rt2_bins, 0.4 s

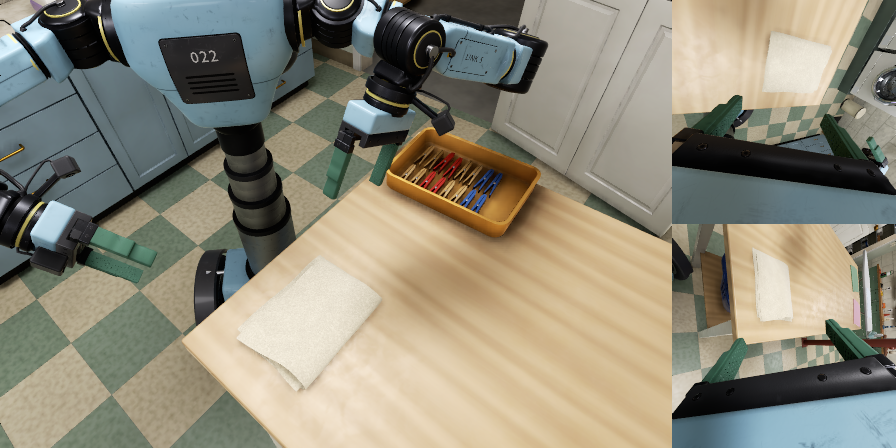R 474 -71 1042, 13 79 -60, 35 53 77, 110. L 361 239 1055, 29 -37 -88, 63 -63 46, 110. Camera 831 200 1511, -65 0 -76, 7 100 -5

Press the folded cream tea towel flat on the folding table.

1 128 128 128 128 128 128 1 128 128 128 128 128 128 0
